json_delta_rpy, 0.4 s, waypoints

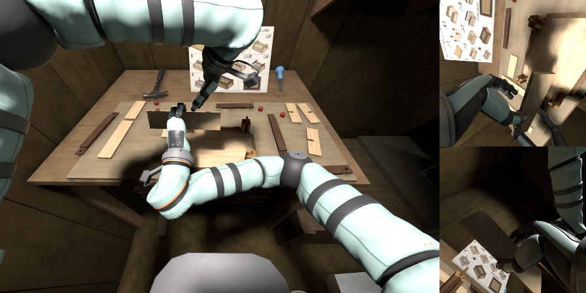R 469 106 189, 91 0 -42, 42 -1 91, 44, tips 14 10 105, 20 67 105, 5 67 105. L 493 66 223, -35 58 -74, -91 0 42, 39, tips 13 -13 104, 20 -65 106, 6 -65 105. Base. Head 1 42. Camera 153 1 464, 64 1 -77, 1 -100 0

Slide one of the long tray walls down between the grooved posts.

{"right": {"position": {"x": -0.2, "y": 0.2, "z": 0.5}, "grip": 0.37, "thumb": {"thumb_x": 1.8, "thumb_y": 26.3, "thumb_z": -5.2}, "index": {"index_x": -1.2, "index_y": -12.9, "index_z": -1.9}, "middle": {"middle_x": 0.0, "middle_y": -12.4, "middle_z": -3.0}}, "left": {"position": {"x": -16.3, "y": 29.9, "z": -34.0}, "rotation": {"roll": 0.8, "pitch": -0.4, "yaw": 0.0}, "grip": 0.30, "thumb": {"thumb_x": 0.1, "thumb_y": -7.3, "thumb_z": 0.0}, "index": {"index_x": 0.0, "index_y": 10.3, "index_z": 0.0}, "middle": {"middle_x": 0.0, "middle_y": 8.6, "middle_z": 0.0}}, "head": {"pan": 0.1, "tilt": 0.0}}
